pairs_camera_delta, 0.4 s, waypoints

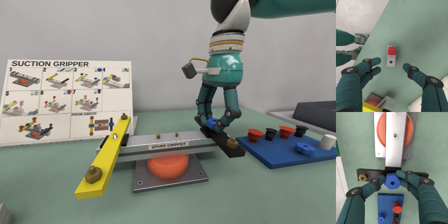R 108 25 270, -1 94 34, -27 -33 91, 24, tips 0 -22 145, 12 16 145, -12 23 147. L -275 89 121, -1 94 34, -68 -26 69, 48, tips 0 33 146, 12 -32 147, -12 -32 147. Base. Head -24 20. Camera 227, 0 -94 -34

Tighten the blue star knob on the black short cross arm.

R: position x=+4 y=-2 z=+2 rotation rx=+0.4 ry=+8.7 rz=+2.7 grip=-15 thumb thumb_x=+0 thumb_y=+24 thumb_z=-11 index index_x=+0 index_y=-10 index_z=-4 middle middle_x=+0 middle_y=-25 middle_z=-10 | L: position x=+1 y=+0 z=+0 rotation rx=+0.0 ry=+0.0 rz=+0.1 grip=+1 thumb thumb_x=+0 thumb_y=+0 thumb_z=+0 index index_x=+0 index_y=+0 index_z=+0 middle middle_x=+0 middle_y=+0 middle_z=+0 | base forward=+0 left=+0 turn_left=+0.0
